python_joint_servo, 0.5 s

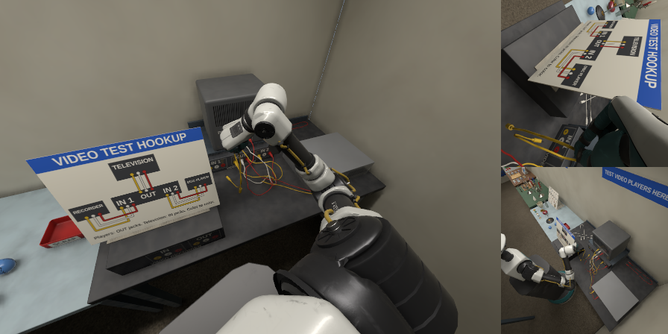R joints 25 47 135 65 -101 -35, 435 -291 290, 37 -30 -88, 38 91 -16, 0, tips 13 39 123, 18 45 124, 7 45 62, -10 43 56, -22 42 51. Torso joints 367. Base. Head -38 45. Camera 67 -55 669, 53 -43 -73, -62 -79 1
arm.servo_j([0.439, 0.813, 2.362, 1.139, -1.765, -0.620])
arm.gripper.move(0.000)
arm.move_thumb(0.013, 0.039, 0.123)
arm.move_index(0.018, 0.045, 0.124)
arm.move_middle(0.007, 0.045, 0.062)
arm.move_ring(-0.010, 0.043, 0.056)
arm.move_little(-0.022, 0.042, 0.051)
torso.move(0.367)
base.move(0.000, 0.000, 0.000)
head.move(-0.667, 0.790)

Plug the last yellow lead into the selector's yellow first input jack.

arm.servo_j([0.372, 0.866, 2.359, 1.300, -1.847, -0.629])
arm.move_thumb(0.017, 0.053, 0.118)
arm.move_index(0.020, 0.033, 0.117)
arm.move_middle(0.007, 0.044, 0.063)
arm.move_ring(-0.010, 0.044, 0.055)
